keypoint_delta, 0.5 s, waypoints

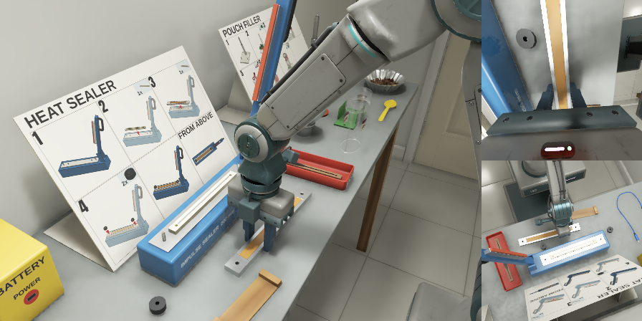R 34 531 530, 0 100 -1, 81 0 -58, 31. Camera 544, 0 55 83, 100 0 0

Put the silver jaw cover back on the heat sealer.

R495473496512500492485501511
